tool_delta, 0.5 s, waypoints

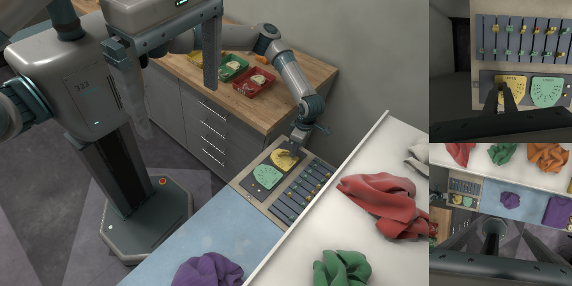R -52 264 292, 0 100 0, -65 0 -76, 128. L 326 861 652, 0 100 0, -55 0 -83, 13. Base. Camera 914, 0 77 63, 100 0 0

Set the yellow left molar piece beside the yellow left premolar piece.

R500500500500500500500 L499499508500500500495 B500500500
